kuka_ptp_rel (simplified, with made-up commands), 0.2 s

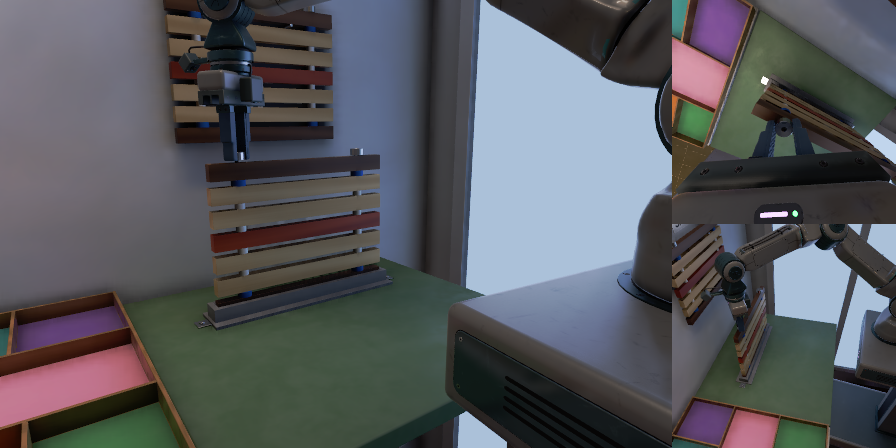R joints 4 53 59 71 -45 79 -168, 613 272 278, 0 0 -100, 64 -77 0, 23. Torso joints 581. Base. Camera -103 461 315, 87 -45 -21, -46 -89 -1

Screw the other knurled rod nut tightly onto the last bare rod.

PTP_REL {A1 -1.00, A2 -1.49, A3 -3.23, A4 0.12, A5 2.86, A6 -1.35, A7 14.98}
GRIP(0.0)
